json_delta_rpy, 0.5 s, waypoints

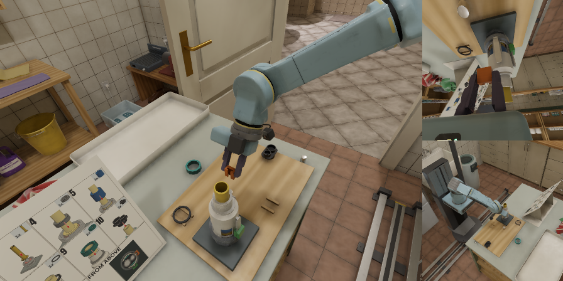R 595 32 197, 0 45 -89, -100 -1 0, 24. Camera 411 306 603, 50 -54 -68, -79 -61 -9

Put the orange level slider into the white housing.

{"arm": {"position": {"x": -26.7, "y": 25.2, "z": -19.1}, "rotation": {"roll": -0.3, "pitch": 0.6, "yaw": -0.2}, "grip": 0.00}}
